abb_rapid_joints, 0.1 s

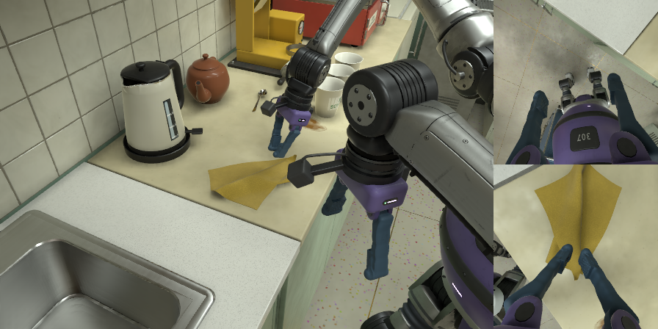R joints -6 120 -21 126 89 -35 -147, 382 -446 73, 31 2 -95, 7 -100 1, 13. L joints 99 4 -80 84 -82 102 -99, 443 -41 224, 0 0 -100, 0 -100 0, 100. Torso joints 225. Camera 687 244 623, -25 -74 -62, -95 31 0
T_ROB_R: MoveAbsJ [-6.2,120.4,-21.2,126.2,89.0,-35.3,-146.6], vmax, fine, tool0;
T_ROB_R: g_MoveTo 12.5;
T_ROB_L: MoveAbsJ [98.8,4.4,-79.9,84.2,-82.2,101.5,-98.7], vmax, fine, tool0;
T_ROB_L: g_MoveTo 100.0;
Set_torso [225.5];

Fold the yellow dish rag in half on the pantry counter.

T_ROB_R: MoveAbsJ [-14.2,117.6,-10.6,123.4,92.0,-37.2,-156.0], vmax, fine, tool0;
T_ROB_L: MoveAbsJ [98.7,4.4,-79.9,84.1,-82.3,101.5,-98.7], vmax, fine, tool0;
